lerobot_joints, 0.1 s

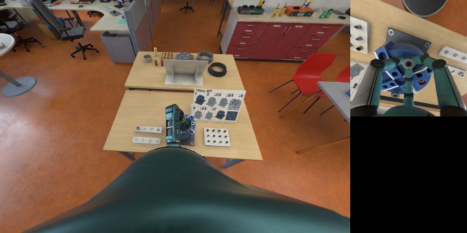R joints 4 16 89 -42 -111 -87, 444 -94 198, 0 0 -100, 35 94 0, 24, tips 0 -21 153, 18 10 152, -17 10 152. Torso joints 843. Camera 99 -8 963, 52 -5 -85, -9 -100 0
{"j1.pos": 3.9, "j2.pos": 15.6, "j3.pos": 88.5, "j4.pos": -41.6, "j5.pos": -111.2, "j6.pos": -86.6, "grip.pos": 16, "thumb_x.pos": 0.0, "thumb_y.pos": -20.6, "thumb_z.pos": 152.7, "index_x.pos": 18.1, "index_y.pos": 10.4, "index_z.pos": 152.0, "middle_x.pos": -16.9, "middle_y.pos": 9.7, "middle_z.pos": 152.3, "t1.pos": 843.3}

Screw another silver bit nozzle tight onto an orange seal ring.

{"j1.pos": 3.7, "j2.pos": 15.1, "j3.pos": 90.6, "j4.pos": -42.0, "j5.pos": -110.9, "j6.pos": -89.5, "grip.pos": 17, "thumb_x.pos": 0.0, "thumb_y.pos": -20.8, "thumb_z.pos": 152.2, "index_x.pos": 19.1, "index_y.pos": 11.4, "index_z.pos": 152.0, "middle_x.pos": -17.9, "middle_y.pos": 10.7, "middle_z.pos": 152.3, "t1.pos": 843.4}
